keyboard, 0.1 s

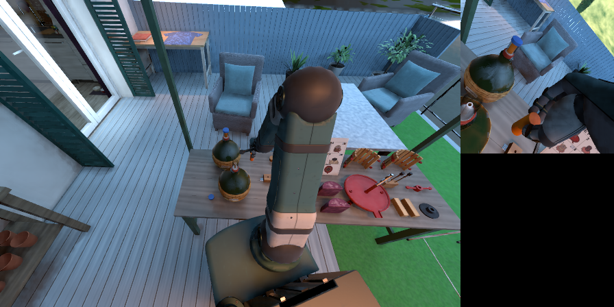R 119 676 534, 0 100 0, 0 0 100, 15, tips 15 31 124, 21 62 125, 4 59 125. Base. Head -17 52. Camera 1804, 0 78 62, 100 0 0

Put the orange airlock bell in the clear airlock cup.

> a14 r6 q2 x15
